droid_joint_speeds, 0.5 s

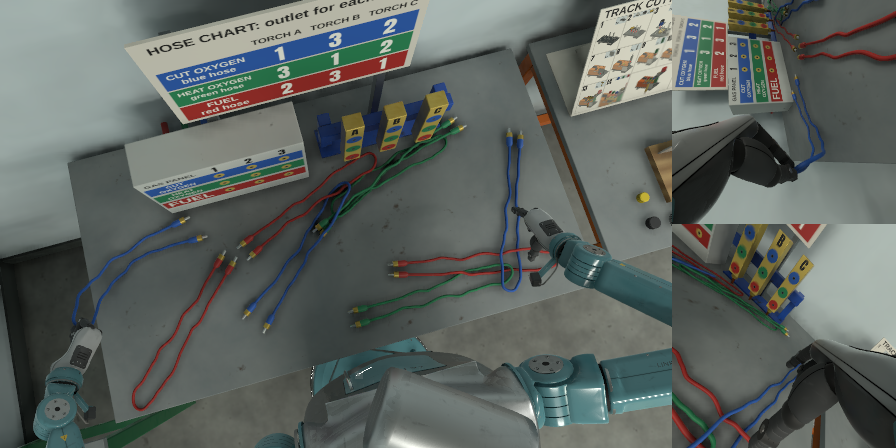R joints 30 113 -52 140 43 -34 67, 339 -391 136, 0 0 -100, 100 0 0, 72, tips 15 -12 123, 16 105 124, 6 44 74. L joints 99 109 -111 93 -44 26 65, 397 634 143, 55 45 -70, -65 76 -3, 0, tips 13 -38 125, 17 -52 126, 6 -45 63. Torso joints 347. Base. Camera 264 85 1274, 18 -5 -98, -26 -96 0

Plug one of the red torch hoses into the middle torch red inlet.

[0.00, 0.00, 0.00, 0.00, 0.00, 0.00, 0.00, 0.25, 0.000, 0.000, 0.000, 0.000, 0.000, 0.000, 0.000, 0.000, 0.000, 0.33, 0.41, -0.70, 0.26, 0.17, -0.41, -0.47, 1.00, 0.000, 0.000, 0.000, 0.000, 0.000, 0.000, 0.000, 0.000, 0.000, 0.000, 0.000, 0.000, 0.000]
